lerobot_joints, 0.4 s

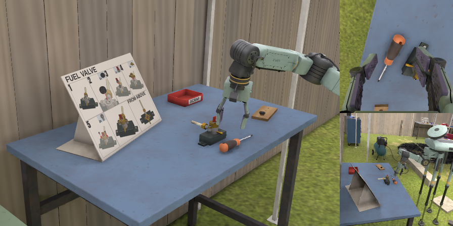R joints 0 109 -79 84 -82 105 -36, 656 364 120, 16 -7 -98, 85 51 11, 68. Torso joints 585. Base. Camera -177 1390 631, 70 -62 -35, -66 -75 3
{"j1.pos": 0.3, "j2.pos": 108.6, "j3.pos": -79.0, "j4.pos": 83.7, "j5.pos": -82.3, "j6.pos": 105.5, "j7.pos": -35.7, "grip.pos": 56, "t1.pos": 584.5, "forward.pos": 0.0, "left.pos": 0.0, "turn_left.pos": 0.0}

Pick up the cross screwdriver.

{"j1.pos": 0.6, "j2.pos": 107.5, "j3.pos": -78.8, "j4.pos": 78.0, "j5.pos": -79.5, "j6.pos": 105.7, "j7.pos": -27.8, "grip.pos": 49, "t1.pos": 584.5, "forward.pos": 0.0, "left.pos": 0.0, "turn_left.pos": 0.0}
